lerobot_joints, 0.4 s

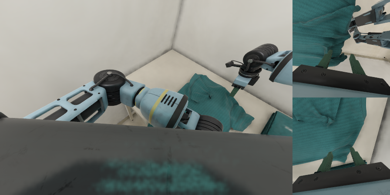R joints 117 59 -114 88 -96 85 -17, 493 -464 934, -9 -25 -96, 74 -67 11, 55. L joints 91 -15 -98 104 77 -100 -14, 214 -108 903, 2 17 -99, -71 69 10, 55. Torso joints 467. Base. Camera 143 5 1371, 53 4 -85, 7 -100 0
{"right_j1.pos": 116.7, "right_j2.pos": 59.0, "right_j3.pos": -114.0, "right_j4.pos": 88.2, "right_j5.pos": -95.5, "right_j6.pos": 84.5, "right_j7.pos": -17.4, "right_grip.pos": 50, "left_j1.pos": 91.1, "left_j2.pos": -15.1, "left_j3.pos": -97.5, "left_j4.pos": 104.2, "left_j5.pos": 76.9, "left_j6.pos": -100.4, "left_j7.pos": -13.8, "left_grip.pos": 50, "t1.pos": 467.4, "forward.pos": 0.0, "left.pos": 0.0, "turn_left.pos": 0.0}

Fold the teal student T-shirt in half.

{"right_j1.pos": 116.6, "right_j2.pos": 58.9, "right_j3.pos": -114.0, "right_j4.pos": 88.2, "right_j5.pos": -95.5, "right_j6.pos": 84.6, "right_j7.pos": -17.3, "right_grip.pos": 50, "left_j1.pos": 91.1, "left_j2.pos": -15.0, "left_j3.pos": -97.5, "left_j4.pos": 104.3, "left_j5.pos": 76.9, "left_j6.pos": -100.4, "left_j7.pos": -13.9, "left_grip.pos": 50, "t1.pos": 467.4, "forward.pos": -58.4, "left.pos": -62.0, "turn_left.pos": -0.1}
